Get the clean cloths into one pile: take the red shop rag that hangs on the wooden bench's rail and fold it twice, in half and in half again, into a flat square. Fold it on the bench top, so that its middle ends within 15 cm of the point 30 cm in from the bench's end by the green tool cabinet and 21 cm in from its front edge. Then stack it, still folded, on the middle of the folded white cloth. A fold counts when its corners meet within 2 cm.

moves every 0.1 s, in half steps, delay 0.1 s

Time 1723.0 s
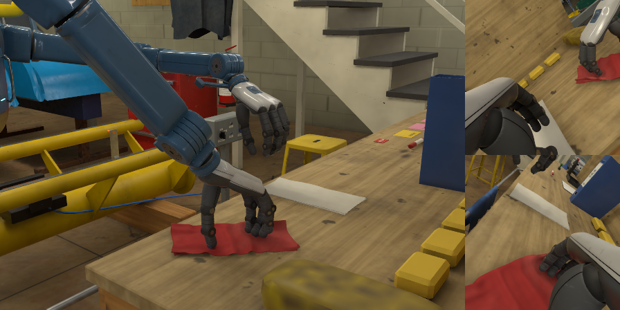C515 R498612497501600501581499559087t521513677i529621678m506622677r482625673l462624656e404470452 L517586579512598486435518574039t521464677i530403678m506404678r482403673l461401655e410531685

R496504499500520497500l500501500
R494504501500522500500
R494504501500522500500l500502499
R496504502501522498500
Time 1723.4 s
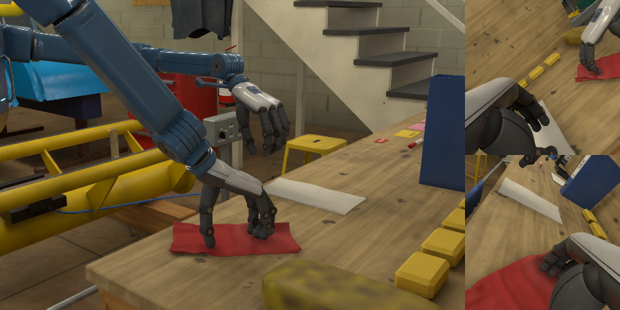C515 R498612496501600500588499547089t519512676i529622678m506622678r482625673l461627655e404468453 L517586579512598486435518574039t521464677i530403678m506404678r482403673l461401655e410531685

R496504499500522497500l499503499
R496504499500520500500l499504499
R494504501500520500500
R496504502498522499500
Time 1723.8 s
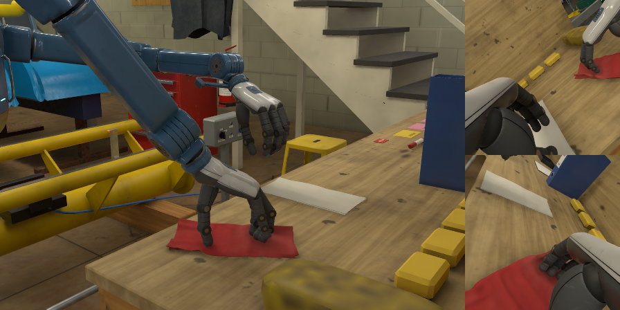C515 R498612496501600500595499533090t518511676i529622678m506622678r482625673l461627655e403467454 L517586579512598486435518574039t521464677i530403678m506404678r482403673l461401655e410531685

R496504499498522499500e516506516
R497504500500522500500
R497504500500522500500e510516503
R497504500500522500500
